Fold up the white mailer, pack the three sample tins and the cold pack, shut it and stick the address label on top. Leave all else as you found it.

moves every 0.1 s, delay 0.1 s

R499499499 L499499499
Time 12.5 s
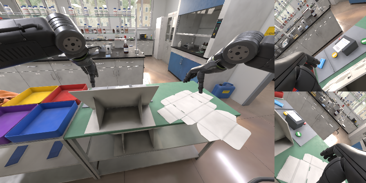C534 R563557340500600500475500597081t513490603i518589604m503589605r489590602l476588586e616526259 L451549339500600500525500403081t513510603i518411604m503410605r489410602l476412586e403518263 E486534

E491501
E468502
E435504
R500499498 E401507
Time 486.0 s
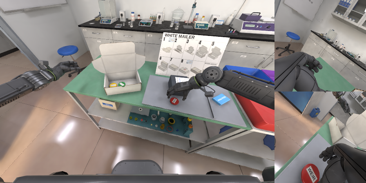C548 R554606328501600500403501524071t512498605i518581605m503581605r489581602l477578590e621557264 L408578366575529559562498422053t513494604i518428605m503428605r490428602l477426592e372556250 E500548

R500520498
R500518498
R500513498
R500508498
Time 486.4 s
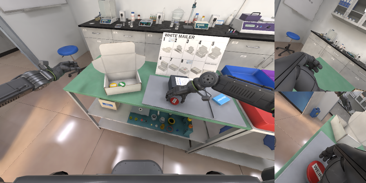C548 R554613327500600500403500524071t512498605i518581605m503581605r489581602l477578590e621559265 L408578366575529559562498422053t513494604i518428605m503428605r490428602l477426592e372556250 E500548

hold
R500501499
Rt500502500i500498500m500497500r500497500l500497501
Rt500504500i500495500m500495500r500495500l500494501
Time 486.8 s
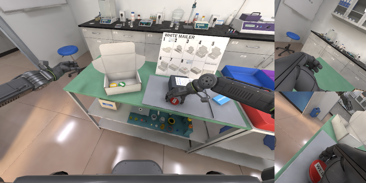C548 R554615327500600500403500524070t512498605i518580605m503580605r489581602l477577591e621559265 L408578366575529559562498422053t513494604i518428605m503428605r490428602l477426592e372556250 E500548

Rt500504500m500495500r500495500
Rt500504500i500496500m500495500r500495500l499497500
Rt500504500i500495500m500495500r500495500l499500499
Rt500504500m500495500r500495500l499501499
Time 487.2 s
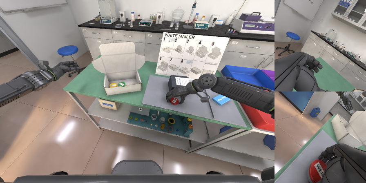C548 R554615327500600500403500524058t512503605i518574605m503574605r489574602l478568593e621559265 L408578366575529559562498422053t513494604i518428605m503428605r490428602l477426592e372556250 E500548

Rt500504500i500495500m500495500r500495500l499502498
Rt500504500i500495500m500495500r500495500
Rt500504500i500495500m500495500r500495500
Rt500504500i500495500m500495500r500495500l500498499
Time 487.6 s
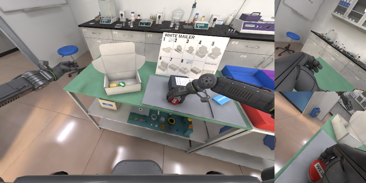C548 R554615327500600500403500524048t512508605i518568605m503568605r489568602l477570592e621559265 L408578366575529559562498422053t513494604i518428605m503428605r490428602l477426592e372556250 E500548

Rt500499500i500495500m500501500r500495500l500495500
Ri500495500m500501500r500495500l500494500
Rt500507500i500498500m500498500
Rt501516498i500496499m500495499
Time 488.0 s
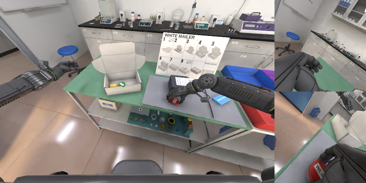C548 R554615327500600500403500524048t512506605i518565606m503568605r489562602l477564592e621559265 L408578366575529559562498422053t513494604i518428605m503428605r490428602l477426592e372556250 E500548

Rt502522497i500493499m500494499l500499500
Rt501518498i500491499r500497499
Rt501518497i499488498m500492498l500497500
Rt500518497
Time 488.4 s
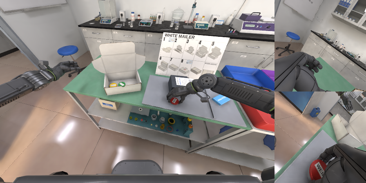C548 R554615327500600500403500524043t513510604i518566606m503567605r489562602l477563591e621559265 L408578366575529559562498422053t513494604i518428605m503428605r490428602l477426592e372556250 E500548

hold
Rm501493499
hold
R500494499
R500484498
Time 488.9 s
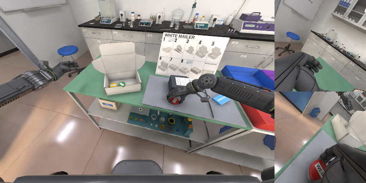C548 R554615327500600500403500524043t513510604i517565605m503566605r489561602l477561591e621559265 L408578366575529559562498422053t513494604i518428605m503428605r490428602l477426592e372556250 E500548

R496470498500503500500
R489457497500506500500
R479452499500511500500e499483505
R471457501500516500500
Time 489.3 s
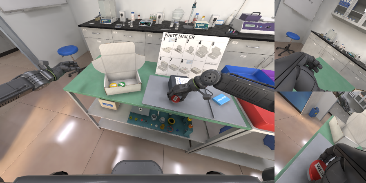C548 R552605327500600500404500528043t513510604i517565605m503566605r489561602l477561591e621556264 L408578366575529559562498422053t513494604i518428605m503428605r490428602l477426592e372556249 E500548

R465465504500519500500
R463473505500521500500
R461478507501522501500
R461483508501523501500t499519497r501498500
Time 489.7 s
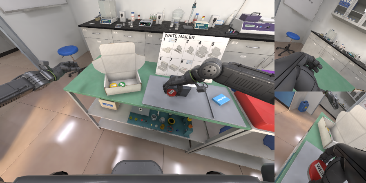C548 R541593328501600499412501548043t513510604i517565605m503566605r489561602l477561591e617552271 L408578366575529559562498422053t513494604i518428605m503428605r490428602l477426592e372556250 E500548

R460487510501523501500
R459490512500523501500e473487534
R459492514500522501500
R459494517500522500500
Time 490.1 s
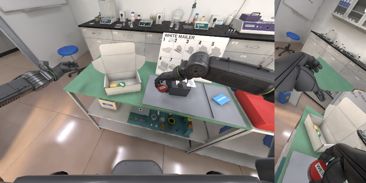C548 R529590331500600500426500567043t512510604i517565605m503566605r490562602l477561591e612549279 L408578366575529559562498422053t513494604i518428605m503428605r490428602l477426592e372556250 E500548

R459495521501522500500
R459498525501523500500
R458500530501523501500
R456500535501522501500
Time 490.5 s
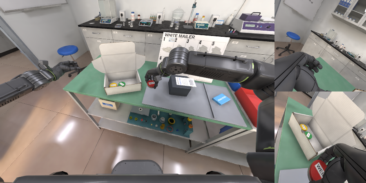C548 R514587340500600499448501585043t512510604i518565605m503566605r490562602l477561591e595544294 L408577366575529559562498422053t513494604i518428605m503428605r490428602l477426592e372556249 E500548

R458500541501521500500
R461500546501520500500e440496527
R464502548501518500500
R464504548501515500500
